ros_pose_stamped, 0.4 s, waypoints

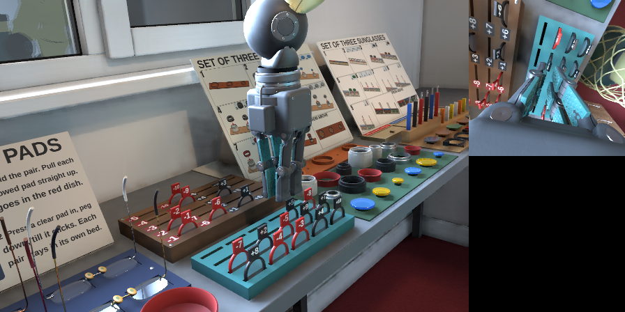R 530 -25 61, 0 0 -100, -99 10 0, 13. Camera 198 463 294, 63 -72 -30, -77 -64 -8
pose: {position: {x: 0.5296, y: -0.0250, z: 0.0610}, orientation: {x: -0.670, y: 0.742, z: -0.001, w: 0.002}}
gripper: {position: 0.0130}

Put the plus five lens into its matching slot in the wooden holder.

pose: {position: {x: 0.5286, y: -0.0247, z: 0.0366}, orientation: {x: -0.670, y: 0.742, z: -0.001, w: 0.001}}
